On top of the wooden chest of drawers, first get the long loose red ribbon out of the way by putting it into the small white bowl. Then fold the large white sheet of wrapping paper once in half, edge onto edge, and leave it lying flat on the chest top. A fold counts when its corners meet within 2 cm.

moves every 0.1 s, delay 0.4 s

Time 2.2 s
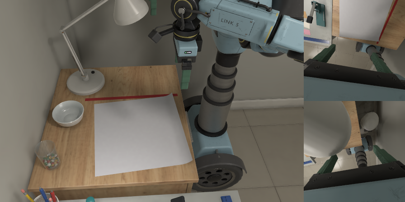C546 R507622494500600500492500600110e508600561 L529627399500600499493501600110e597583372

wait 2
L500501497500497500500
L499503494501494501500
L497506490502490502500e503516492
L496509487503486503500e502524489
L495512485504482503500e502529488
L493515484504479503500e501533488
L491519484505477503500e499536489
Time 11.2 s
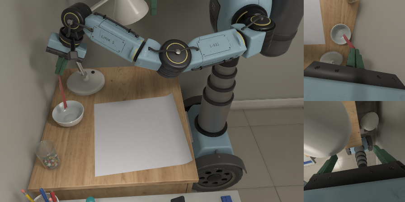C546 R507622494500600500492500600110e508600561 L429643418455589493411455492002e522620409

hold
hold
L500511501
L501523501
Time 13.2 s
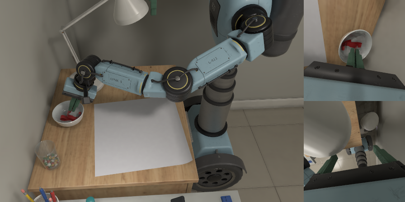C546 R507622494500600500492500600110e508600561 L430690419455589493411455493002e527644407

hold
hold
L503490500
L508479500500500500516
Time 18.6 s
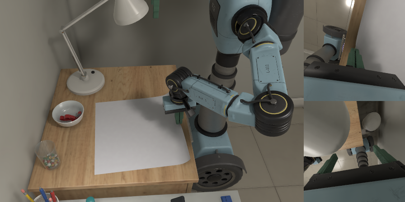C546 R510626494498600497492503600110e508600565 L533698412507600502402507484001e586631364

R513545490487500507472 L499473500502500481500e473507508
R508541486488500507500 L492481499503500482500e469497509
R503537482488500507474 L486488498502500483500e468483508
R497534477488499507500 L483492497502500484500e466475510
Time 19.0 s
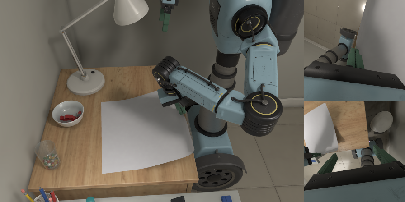C546 R519644494488597480491519598102e509602576 L536682412535594506408535485001e579633365

R491532474488499507500 L482493497502500483500e465473513
R485530470488500507475 L477493496502500484500e461471518
R480528467489500507500 L469495494502500486500
R476524465489500507466 L462498493501500491500e457472531
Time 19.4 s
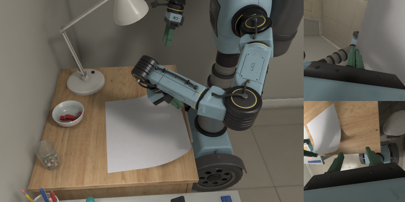C546 R522662487478590463488535593060e507614577 L532674412558581510420559487001e566631369

R474520465490500507500 L459503493500500496500e457478535
R476515470492500506481 L457506492e463489536
R481510478494500504500 L457512493499501502500e464500539
R487506487 L458516493499501505500e468508538
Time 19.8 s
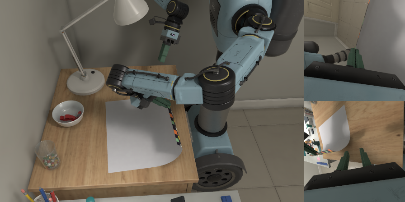C546 R516674473470580448484549585026e507628573 L520672410574565513435576490001e550620377

R494503495499501501500 L460519494498501510500e478510531
L466519494497500512500
L475516495498500511500
R499499500 L485511497499500507500
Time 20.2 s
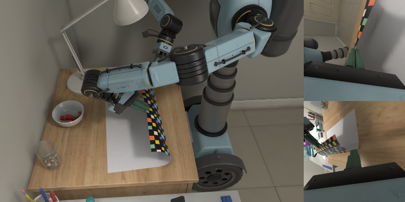C546 R507680461465571440480557579000e507637568 L501675407574566513435575490001e532614393

L494507499
L499503500499500501500
hold
hold
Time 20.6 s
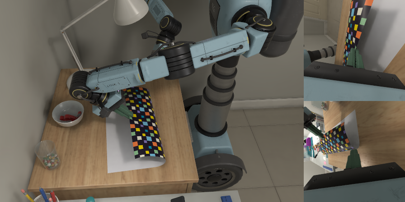C546 R506681461464571440480557579000e507638567 L488681404563577511424564488001e525618403

hold
hold
hold
hold
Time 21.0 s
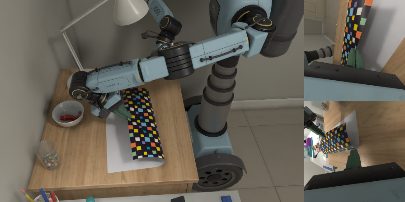C546 R506680461464571440480557579000e507638567 L487682404562578510423563487001e524619404

hold
L494503499500501504500
R499500498 L487506499499501508500
R499500490 L480508499498500512500
R499500480 L474511499498500515500
R498500467 L471513498498501517500
R496500458 L471515498497501517500
R494501453 L476519498498500515500
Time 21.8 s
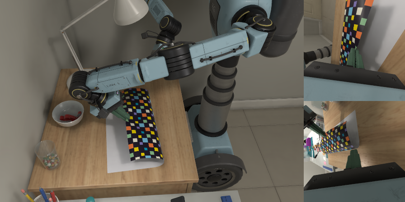C546 R506681460464571440480557579000e507638566 L484683404558581509420558487001e524619404

R492502453 L483523499499500512500
R489502455 L490523499499500508500
R487504458 L494519499499500506500
R486509463 L497511500
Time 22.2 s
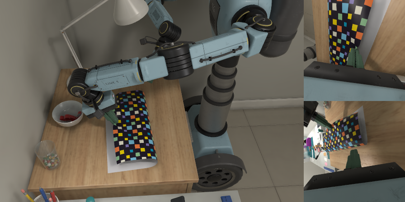C546 R505681450464571440480557580000e508638554 L474688403540591506410541486001e524619404

R488515469
R493523481
R498529493
R501530499
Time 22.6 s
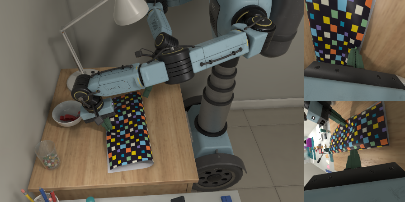C546 R501682428464571440480557580000e512638535 L467698403525597504404525485001e525622403

R502527500
R503523500 L500500499
R502517501
R501509501
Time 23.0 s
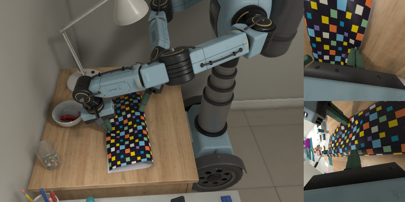C546 R498691419464571440481557580000e518642526 L467699403524597504404524485001e525623403

R500504501500500500500
hold
hold
hold
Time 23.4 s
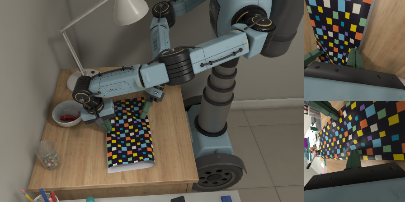C546 R498701419464571440480558579000e520647525 L467699403524597504404524485001e525623403

hold
L499500500500500500527
hold
L500499500
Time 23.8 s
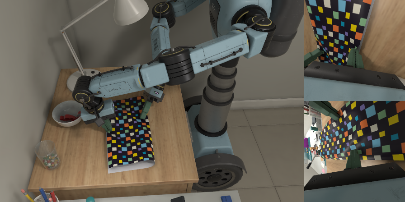C546 R499701419463570439480558579000e520647526 L467698403524597504404524485001e525623403

L500498500
L500496500
L499491500500504501500
L499484499501508501500
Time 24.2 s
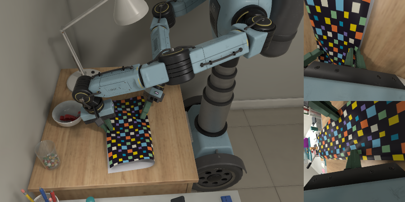C546 R499701419463570439480558579000e520647526 L467698403524597504404524485016e525623403

L500477498502512501500
L501473497502515502500
L506479495502518503500
L512489492502519503500
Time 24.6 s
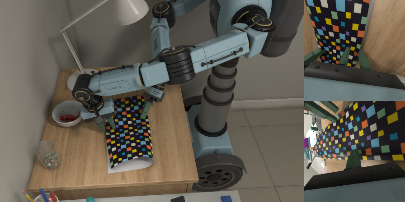C546 R499701419463570439480558579000e520647526 L467696403523597503404524488028e525621402

L516496490502518502500
L518499489502518502512
L519501489502518502500
L519501489502518502500e521494480
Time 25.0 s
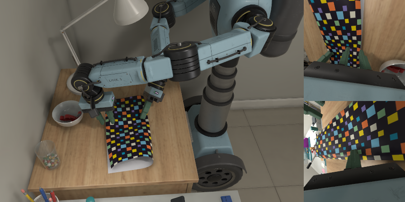C546 R499701419463570439480558579000e520647526 L468686402521598501403520510028e529615397

L518501489502518502500e520495482
L518501489502518502500e522497482
L518501489502519503500e522500482
L518500489502519503511e523499483
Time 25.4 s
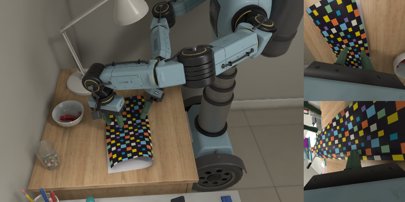C546 R499701419463570439480558579000e520647526 L475685398517598498407517534039e538612387

L518501489502518502500
L518501489502518502500
L519501489502518502500
L519501490502518502500
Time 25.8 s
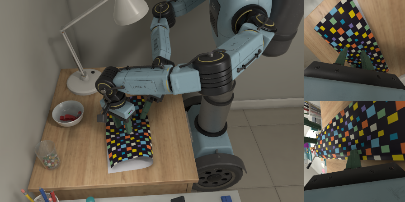C546 R499701419463570439480558579000e520647526 L484685393512599497422511561040e547610379

L518500490502518502500
L518500489502518502513
L518501489502518502500
L518503490502518503500
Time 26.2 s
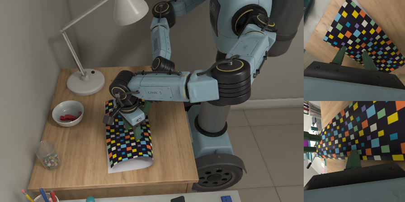C546 R499701419463570439480558579000e520647526 L492686388507600497441507581051e558611372

L518511492502516502500
L517522494501512501500
L511531497500506500500
L505535499500502500500
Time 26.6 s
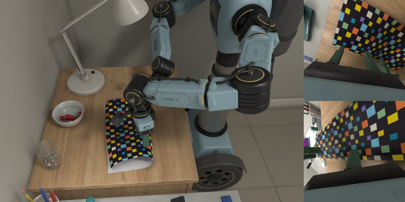C546 R499701419463570439480558579000e520647526 L500686384503600498466502594064e569614367

L502531500
R500503501 L501522500
R500496501 L500511499
R500487502
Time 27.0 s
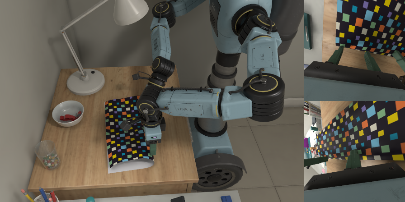C546 R499701419463570439480558579000e520647526 L507694381500600500483500599064e576618365

R498476506 L501504499500500500500
R497472514
R495479527
R493490537
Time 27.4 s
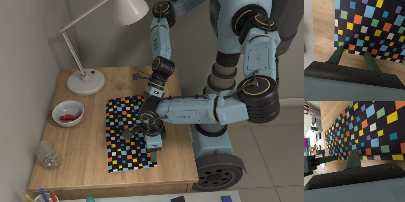C546 R499700419464571439480558579000e520647526 L507703381500600500484500599064e574619366

R493504537 L500504500
R495514530
R499523518 L501504499
R500526507
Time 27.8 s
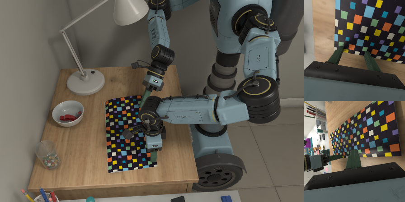C546 R498690426463571439480558579000e514641533 L507703381500600500484500599064e574619366

R501523501
R500517500
R500509500
R500506500
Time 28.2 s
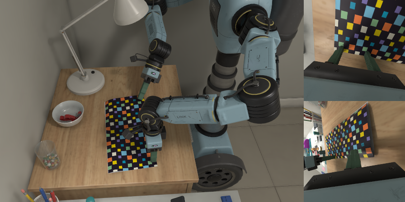C546 R496695438463571439480558579000e511644546 L507703381500600500484500599064e574619365

hold
hold
R500498501 L501493499
R500488503501500499510 L502481500
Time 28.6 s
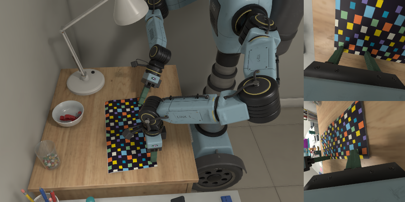C546 R496701439463570439480558579000e512647546 L507703381500600500484500599064e574619366

R501475507 L508467502
R505468515500500500535 L518460504500500500520
R511470524 L528461504
R516475532500500500535 L535467505500500500522
R518479535 L531476505
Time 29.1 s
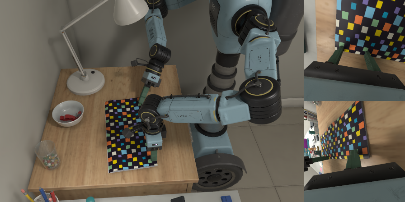C546 R496699439464571439480558579000e512646547 L508700381500600500484500599064e576619365

R517482533500500500521 L522485503
R513487525 L511493501
R509492517 L504498501
R505496508
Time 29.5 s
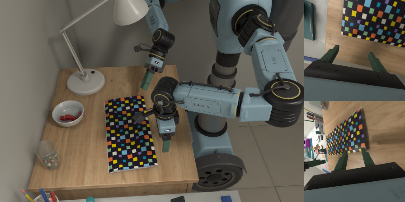C546 R499687447464571439480558579042e508640557 L517685382499600500484500599089e590620363

R501499503
hold
hold
hold
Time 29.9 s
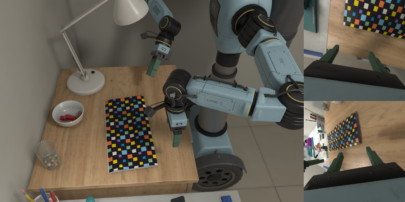C546 R506680461463570439480558579070e507637567 L525679384499600500484500599090e597622363

hold
hold
hold
hold
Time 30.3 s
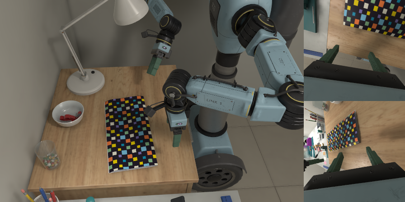C546 R506680461463570439480558579070e507636568 L525679384500600500484500599090e596622363

hold
hold
hold
hold
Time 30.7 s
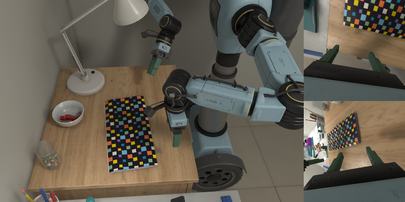C546 R506680461463570439480558579070e507636567 L525679384500600500484500599090e596622363

done
